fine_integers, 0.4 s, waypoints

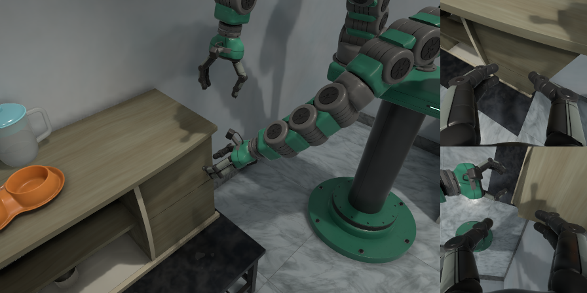R 716 -321 970, 17 -6 -98, 32 -94 12, 70, tips 0 -44 146, 12 43 147, -12 43 146. L 798 -278 766, 34 -74 -58, -91 -42 0, 50, tips 0 34 145, 12 -33 147, -12 -33 147. Camera 1279 233 1407, -55 -55 -64, -70 72 -2
71623,-32144,97025,29975,5103,2347,7009,0,-4421,14560,1152,4303,14657,-1152,4292,14642,79805,-27767,76589,20351,-13057,10577,4976,0,3388,14533,1152,-3299,14691,-1152,-3298,14693

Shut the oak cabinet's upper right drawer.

done
